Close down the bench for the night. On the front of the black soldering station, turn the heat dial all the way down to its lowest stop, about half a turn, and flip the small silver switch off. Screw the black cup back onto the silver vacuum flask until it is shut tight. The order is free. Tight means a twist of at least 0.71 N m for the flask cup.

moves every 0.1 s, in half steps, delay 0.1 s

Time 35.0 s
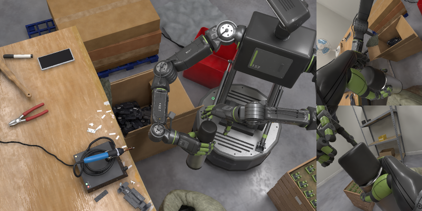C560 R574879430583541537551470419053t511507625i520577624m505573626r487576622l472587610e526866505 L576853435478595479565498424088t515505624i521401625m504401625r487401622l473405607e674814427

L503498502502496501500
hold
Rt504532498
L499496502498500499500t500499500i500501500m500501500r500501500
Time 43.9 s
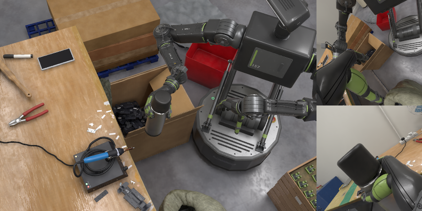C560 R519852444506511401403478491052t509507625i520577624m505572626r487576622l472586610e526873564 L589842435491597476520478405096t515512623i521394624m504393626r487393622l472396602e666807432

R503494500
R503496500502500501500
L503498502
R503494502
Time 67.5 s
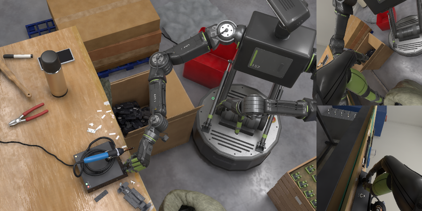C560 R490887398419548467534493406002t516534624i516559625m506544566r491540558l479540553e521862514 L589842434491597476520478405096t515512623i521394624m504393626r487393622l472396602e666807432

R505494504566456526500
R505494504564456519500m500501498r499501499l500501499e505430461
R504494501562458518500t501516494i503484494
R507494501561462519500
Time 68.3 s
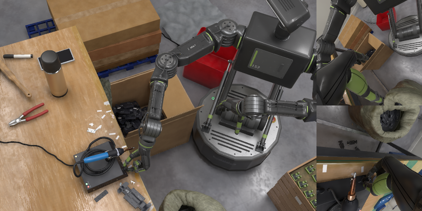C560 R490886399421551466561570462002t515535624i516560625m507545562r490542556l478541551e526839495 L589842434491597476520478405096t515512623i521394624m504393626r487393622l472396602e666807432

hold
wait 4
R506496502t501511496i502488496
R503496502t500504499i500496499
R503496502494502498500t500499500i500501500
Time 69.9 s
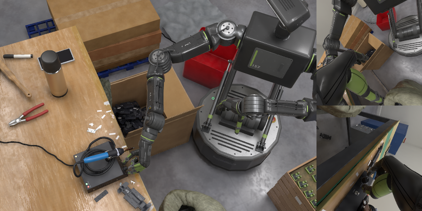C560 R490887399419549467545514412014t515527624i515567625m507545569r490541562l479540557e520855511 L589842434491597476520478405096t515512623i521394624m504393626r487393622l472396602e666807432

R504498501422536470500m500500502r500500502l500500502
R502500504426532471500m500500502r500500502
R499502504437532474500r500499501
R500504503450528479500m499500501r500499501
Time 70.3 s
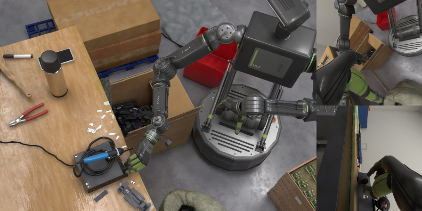C560 R491886398422549462514454412014t515527624i515567625m507545572r490541565l478540559e528876515 L589842434491597476520478405096t515512623i521394624m504393626r487393622l472396602e666807432

R502506504467522484500m499499501
R502502504482516491500l500499500
R500500503m500499501
hold
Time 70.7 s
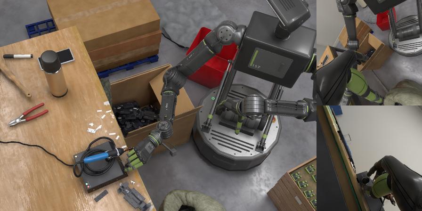C560 R490886399422549461493431428014t515527624i515567625m506544574r490540566l478539559e539888511 L589842434491597476520478405096t515512623i521394624m504393626r487393622l472396602e666807432

hold
hold
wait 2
R503494500
R504494498
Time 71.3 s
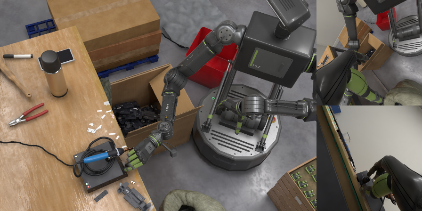C560 R490887399421549462493431428013t515527624i515567625m506544574r490540566l478539559e539888511 L589842434491597476520478405096t515512623i521394624m504393626r487393622l472396602e666807432

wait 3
Ri500499500
Rt500504500i500495500
hold
Rt500504500i500495500
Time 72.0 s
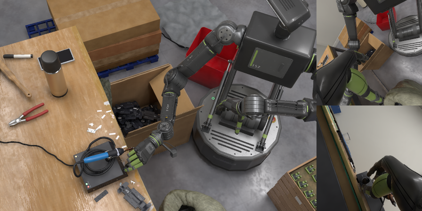C560 R490886399421549462493431428012t515527624i515566625m506543574r490540566l478539559e540888510 L589842434491597476520478405096t515512623i521394624m504393626r487393622l472396602e666807432

Rt500504500i501495500
Ri501495500
Rt499504500i500495500
Rt500504499i500495498
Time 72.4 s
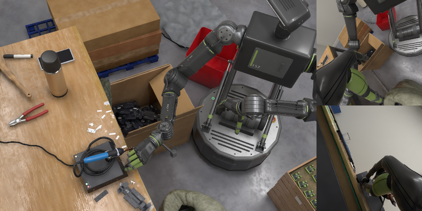C560 R490886399421549462493431428005t515532624i516560626m506543574r490540566l478539559e540888510 L589842434491597476520478405096t515512623i521394624m504393626r487393622l472396602e666807432

Rt501510497i502489496m500500497r500500498l501501498
Rt502516494i503484493r500500497
Rm500500497l501501497
R503496502506496505500t501516495i502483494m500500497r500500497
R503496502519486512500t501516495m500500497r500500497l500500498
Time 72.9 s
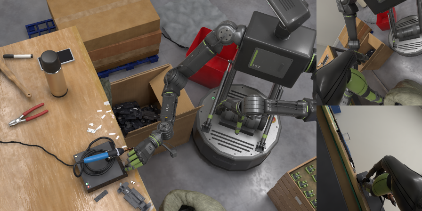C560 R490886398421548462493432427003t516533624i516559625m506544571r490540563l479540557e540888510 L589842434491597476520478405096t515512623i521394624m504393626r487393622l472396602e666807432

R503492500537476518500i503483494m500500497l500500498
R503490500554470524500m500500497r500500497l500500498
R503492500566468529500
R503492500574468532500i503485494m500500497r500501497l500501498
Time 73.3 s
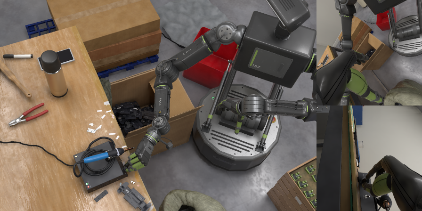C560 R490887398421548463517460410003t516532624i516557625m506544567r490540560l479540554e529878514 L589842434491597476520478405096t515512623i521394624m504393626r487393622l472396602e666807432

R502492501575464533500
R500492503572458528500t500518494m500500497l500501498
R500492503569456526500m500501498r499501498
R500492503568454523500
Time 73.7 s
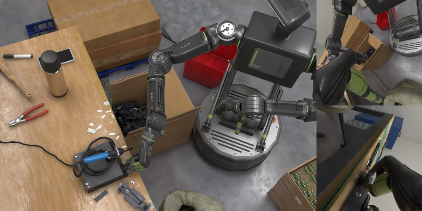C560 R490887398419548467547519414003t517533624i517558626m506544564r490541557l478541552e520855511 L589842434491597476520478405096t515512623i521394624m504393626r487393622l472396602e666807432

R502492501567454521500
R502492501564460522500t500516494i502483493m500500499r500502499l500501499
R503492500558468520500
R504494501536482513500t498514495
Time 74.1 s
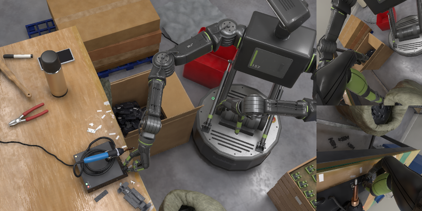C560 R490886399421551466561563452002t518535624i517560626m506545563r490542556l478542551e523844500 L589842434491597476520478405096t515512623i521394624m504393626r487393622l472396602e666807432

hold
R503494502t495513495
hold
hold
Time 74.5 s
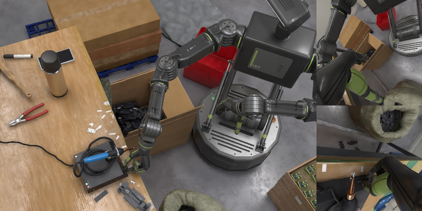C560 R490886398421552467561569462002t520535624i517560626m506545563r490543556l478542551e526841494 L589842434491597476520478405096t515512623i521394624m504393626r487393622l472396602e666807432

hold
hold
hold
Rt494513496i502481493
hold
hold
hold
hold
Rt494512495i504480492
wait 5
Rt493513495
R503496502502498501500
hold
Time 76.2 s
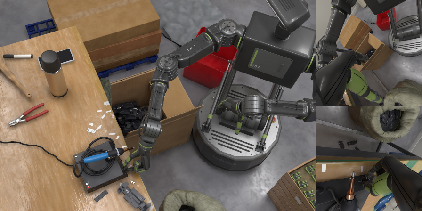C560 R490886398421551467561569462002t518535624i517560626m506545563r490543556l478542551e526841494 L589842434491597476520478405096t515512623i521394624m504393626r487393622l472396602e666807432

hold
hold
hold
R504494505t502508497i501484494
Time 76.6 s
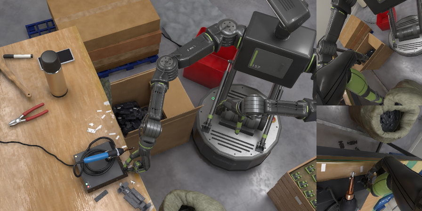C560 R490886398421551466561570463000t511537623i518559625m506545563r490543556l478542551e527841494 L589842434491597476520478405096t515512623i521394624m504393626r487393622l472396602e666807432

R504492505t504501500i500495498
R507490508t503496501i500502500
R513488510t503494501i501504500
R519486512i500503500
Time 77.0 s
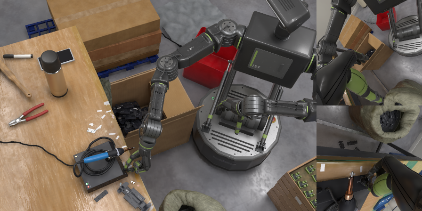C560 R490886398421551466561570463000t510538622i517560626m506545563r490543556l478542551e526841494 L589842434491597476520478405096t515512623i521394624m504393626r487393622l472396602e666807432

R521486512
R518488509t501498501i499502500m500499504r500499502l500499501
R515492507t502498501i499502500m500498507r500498506l501497503
Rt502497501i498501500m500498508r500498504l500498504
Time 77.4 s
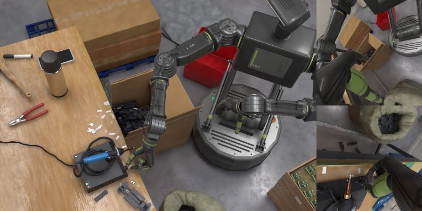C560 R494883400421551467561570463006t512532623i517563625m506544563r490543556l478542551e525840497 L589842434491597476520478405096t515512623i521394624m504393626r487393622l472396602e666807432

Rt502498501m500500505r500497504l501498504
Ri499500500m500501504r500498504l501499505
R503496500m500501503l501500504
hold
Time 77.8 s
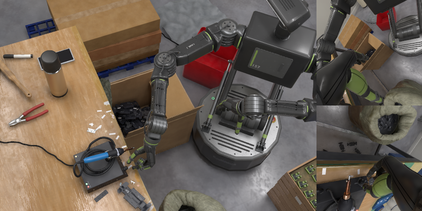C560 R495883401421551467561570463009t514530624i515564626m506543571r490539562l479539556e524840497 L589842434491597476520478405096t515512623i521394624m504393626r487393622l472396602e666807432

R503496502496504499500t500505500i500495500m500500502r500501503l500500502
R500496503483512499500
R498496503467522497500t500505500i500494500
R496496505452532493500t501505500i501494500
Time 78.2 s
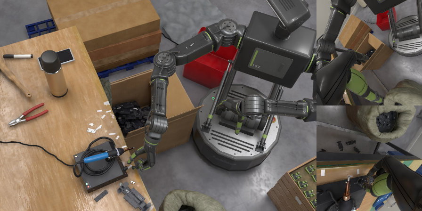C560 R495883401420550467560567456004t515533624i515561626m506543574r490540566l479539559e523841499 L589842434491597476520478405096t515512623i521394624m504393626r487393622l472396602e666807432

R495494506442538493500t501504500i501494500
R496494505439540493500t500505500i501494500
R496496505439540493500t500504500i501495500
R496496505436540494500t500505500
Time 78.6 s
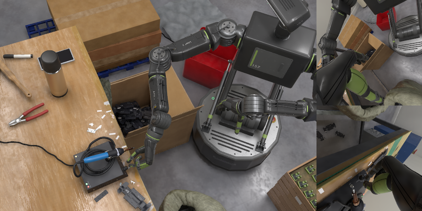C560 R493882402414542471545538420000t515538624i516554626m506543574r490540566l479539560e519847509 L589842435491597476520478405096t515512623i521394624m504393626r487393622l472396602e666807432

R495496504436542494500t500503499i500495498
R495496504438542492500t501509497i501490497m500500498r500500498l500501499e519556495
R496494505438542495500t501513495i502487495m500500497r500500497l501500497
R495494504440542496500t501510497i501494498m500500497r500500497l501500497
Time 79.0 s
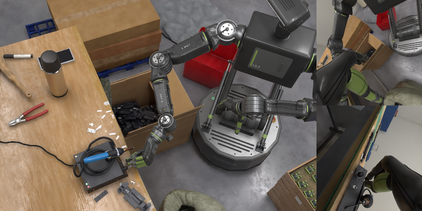C560 R492882403409536481518492402000t515539625i517550625m506543574r490540566l479539559e521859511 L589842434491597476520478405096t515512623i521394624m504393626r487393622l472396602e666807432

R492498507445540496500t502520493i503483493m500500497r500500497l501500497
R486496512464538497500m500500497r500500497l500500497
R481496515483534499500t502517494i503484494m500500497r500500497
R479500511493526499500t501503499i500499499m500500497r500501498l500501498
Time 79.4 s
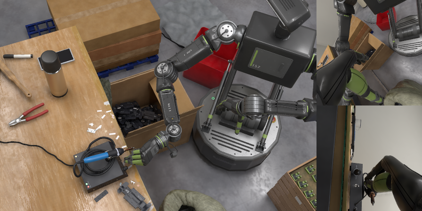C560 R489881404406535495489456411000t514541625i517550625m506543570r490540562l479539556e528869506 L589842434491597476520478405096t515512623i521394624m504393626r487393622l472396602e666807432

R481506508499516502500t501502500i500501501m500500501r500501501l500501501
R491510505500508503500t502512496i502491496m500500503r500501503l500500503
R500512503t503520492i504481492m500501500r500501500l500501500
R506512502i503481492m500500497r500500497l500501498
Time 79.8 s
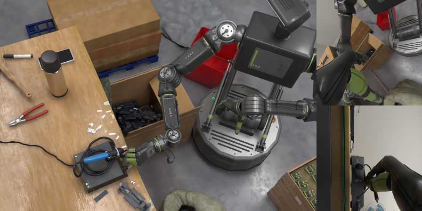C560 R485882407406534506477453415000t514541625i517552626m506543569r490541562l479540555e531870502 L589842434491597476520478405096t515512623i521394624m504393626r487393622l472396602e666807432

R508512503m500500497r500500497
R508510503m500500497r499500497l500501498
R506504502t503517493i503480491m500500497r499501497l500501498
R504502501t503513496i502483494
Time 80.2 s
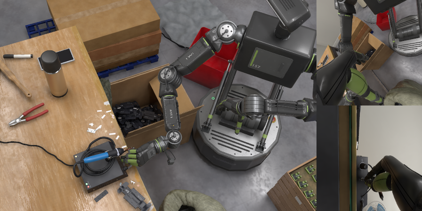C560 R486885407406534506477453415000t513543624i518552626m506544566r490541559l478541553e532872502 L589842434491597476520478405096t515512623i521394624m504393626r487393622l472396602e666807432

Rt503513495i502483493m500501498r500501498l500500498
Rt503512496i501488495m500501498r500501499
Rt503509497i501492497m500501499
Rl501500500
Rt503510497i502490497
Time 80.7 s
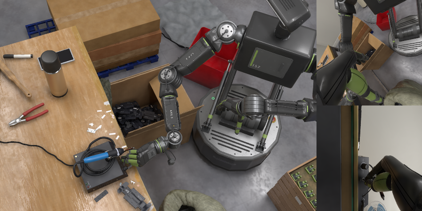C560 R486886407406534507477453415000t513542625i517551626m506545563r490542556l478542551e532872502 L589842434491597476520478405096t515512623i521394624m504393626r487393622l472396602e666807432

R500496503t503512496i502488496
Rt503514495i502486495
Rt502512496i501488495
Rt502509497i500492497m500500502r500500501l500500501
Rt502501500i499500500m500500501
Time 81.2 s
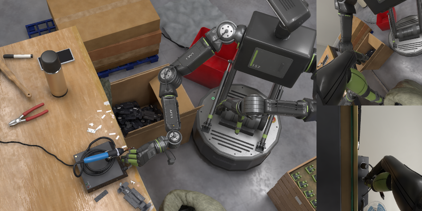C560 R486886407406534506477453415000t513541625i517550625m506545563r490542556l478542551e532872502 L589842434491597476520478405096t515512623i521394624m504393626r487393622l472396602e666807432

Rm500499505r500499504l501498504
Rm500499506r500498506l501498505
Rt503517494i502486494m500499504r500499504l501499503
Rm500500499r500500499l500501500
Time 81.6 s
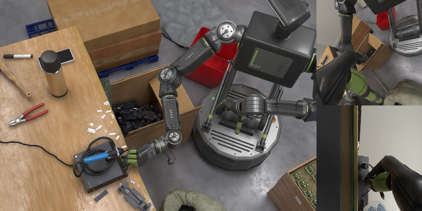C560 R486886407406534507477453415000t514540625i517552626m506544569r490541561l479540555e532872502 L589842434491597476520478405096t515512623i521394624m504393626r487393622l472396602e666807432

Rt502511496i501492497l500501498
Rt504520492i504481491m500500499r500500499l500500499
Rt504516494i503486494
Rt504518493i503483493m500500499r500501499l500500499
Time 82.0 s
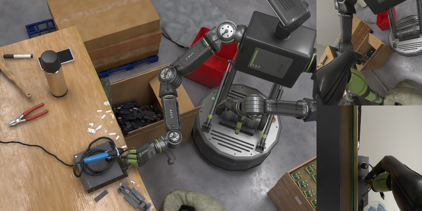C560 R486886407406534507477453415000t512542624i517550625m507544567r490541560l478540554e532872502 L589842434491597476520478405096t515512623i521394624m504393626r487393622l472396602e666807432

Rt504519493i503480491m500501498r500501498l500501498
Ri500480491m500500497r500501497
Rt504512496i501488495m500500497l500501498
Rt506519493i504481491m500500499l501500499
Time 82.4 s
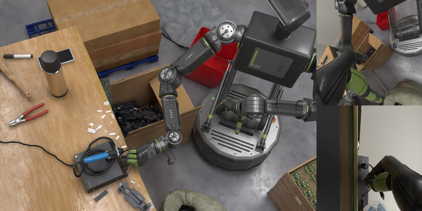C560 R486886407406534506477453415000t511542624i517549625m507544565r490542558l478541553e532872502 L589842434491597476520478405096t515512623i521394624m504393626r487393622l472396602e666807432

Rm500501499r500501499
Ri502481491
Rr500501499l500501499
Rm500500499
Rt506518493
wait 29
R512494501t506513495i502486494m500500501
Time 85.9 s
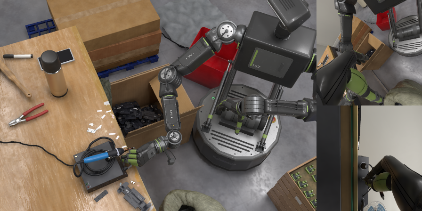C560 R486886407406534506477453415000t511543624i518549625m507545563r490543556l478542551e532872502 L589842434491597476520478405096t515512623i521394624m504393626r487393622l472396602e666807432

R522488502t504489503i498511503m500499504r500499502l500500502
R537480498t501458502i497537503m500499506r500499505l501497505e501496493
R548474497t501454500i497550500m500498508r500498505l501497507
R560470501t503457496i500541498m500499507
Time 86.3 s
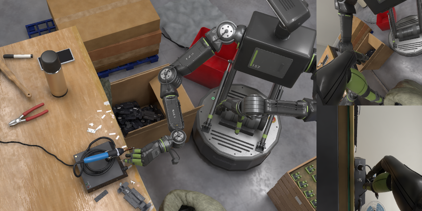C560 R492883407406534506477453415021t512520628i515569629m507544568r490542560l479540554e532872502 L589842434491597476520478405096t515512623i521394624m504393626r487393622l472396602e666807432

R565468507t503477496i501528495m500500505r500500502l500499504
R569464516r500500502l500500502
R572462521
R569466526r500500502
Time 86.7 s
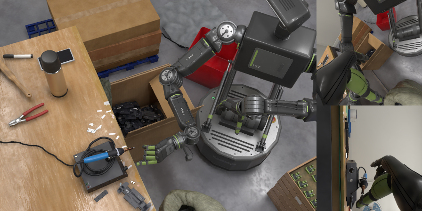C560 R506876409406534506477453415070t515488623i515605624m507543574r490541563l479539559e533872501 L589842434491597476520478405096t515512623i521394624m504393626r487393622l472396602e666807432

R560470527r500500502
R543476523e500496497
R526486515r500499501
R511492509r500499501
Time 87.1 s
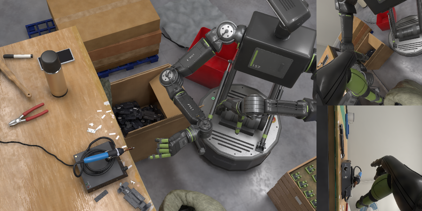C560 R517871414406534506477453415071t515488623i515606624m507543574r490541565l479539559e533873500 L589842434491597476520478405096t515512623i521394624m504393626r487393622l472396602e666807432

hold
hold
hold
hold
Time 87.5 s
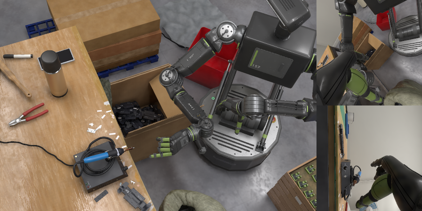C560 R518871415406534507477453415071t515488623i515606624m507543574r490540566l479539559e533873500 L589842434491597476520478405096t515512623i521394624m504393626r487393622l472396602e666807432

hold
hold
hold
hold
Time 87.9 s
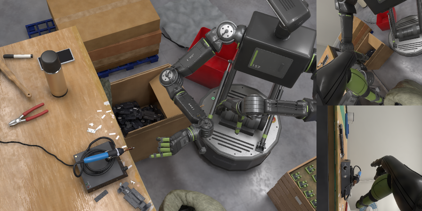C560 R518871415406534507477453415071t515488623i515606624m507543574r490540566l479539559e533873500 L589842434491597476520478405096t515512623i521394624m504393626r487393622l472396602e666807432

hold
hold
hold
hold
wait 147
done
